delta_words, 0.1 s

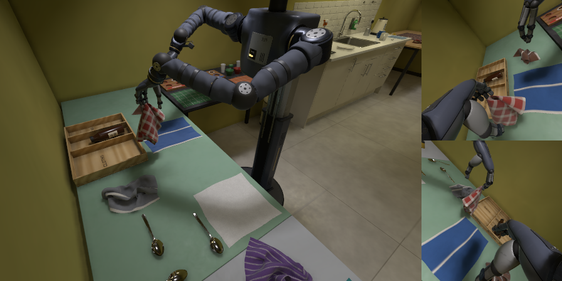R -213 421 1085, 0 100 0, -70 0 -71, 96, tips 15 -12 123, 21 106 124, 4 107 125, -13 107 122, -28 105 102. L -249 430 816, 0 100 0, 87 0 -50, 67, tips 15 -6 124, 21 -88 126, 4 -87 126, -13 -88 122, -27 -89 109. Base. Camera 732, 1 61 79, 100 -2 0

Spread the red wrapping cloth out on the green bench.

R right 1 down 2 near 2 tipaway 0t500504501i500496501m500495500r500496500l500497502 L right 2 near 1 tipaway 0 close 1t500501500i500500500m500500499r500499499l500501500 B500500500
